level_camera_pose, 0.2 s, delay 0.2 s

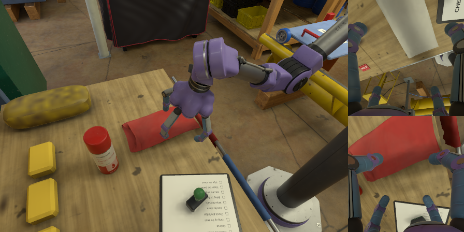R 45 520 427, -18 98 9, 70 20 -68, 130, tips 0 -75 179, 74 0 179, 0 74 179, -75 0 179. L 270 439 -121, 8 99 -11, -66 13 74, 195, tips 0 110 179, 110 0 179, 0 -110 179, -110 0 179. Camera 616, 3 75 66, 100 -4 0
R511630357482598509570520432130t500500500i500500500m500500500r500500500 L568610220508599489434513574195t500500500i500500500m500500500r500500500

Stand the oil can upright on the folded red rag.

R499623353472596494552509415130
